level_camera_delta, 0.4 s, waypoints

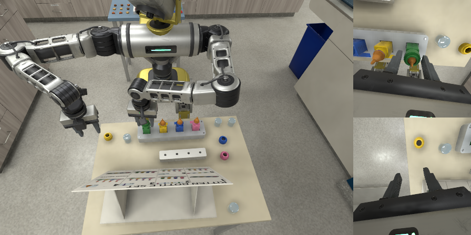R -321 627 389, 0 100 0, 96 0 26, 52. L -121 681 466, 0 100 0, -100 0 7, 46. Base. Camera 1614, 2 81 59, 100 -2 0

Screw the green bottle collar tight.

R500500500 L500500500500476500480 B500500500
